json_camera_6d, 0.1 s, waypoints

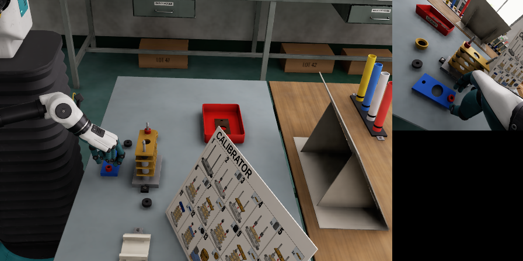R -271 92 1282, -3 81 58, 100 4 0, 36, tips 15 21 124, 24 72 125, 6 72 126, -10 41 66, -22 39 59. Base. Camera 1683, 3 -81 -58
{"arm": {"position": [-0.271, 0.092, 1.282], "rotation": [0.022, -0.583, 0.812, 0.999, 0.035, -0.002], "gripper": 0.036, "thumb": [0.015, 0.021, 0.124], "index": [0.024, 0.072, 0.125], "middle": [0.006, 0.072, 0.126], "ring": [-0.010, 0.041, 0.066], "little": [-0.022, 0.039, 0.059]}, "base": [0.000, 0.000, 0.000]}

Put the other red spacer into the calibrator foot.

{"arm": {"position": [-0.271, 0.100, 1.290], "rotation": [0.022, -0.583, 0.812, 0.999, 0.037, -0.001], "gripper": 0.037, "thumb": [0.015, 0.021, 0.124], "index": [0.025, 0.072, 0.125], "middle": [0.006, 0.073, 0.126], "ring": [-0.010, 0.041, 0.066], "little": [-0.021, 0.039, 0.059]}, "base": [0.000, 0.000, -0.001]}
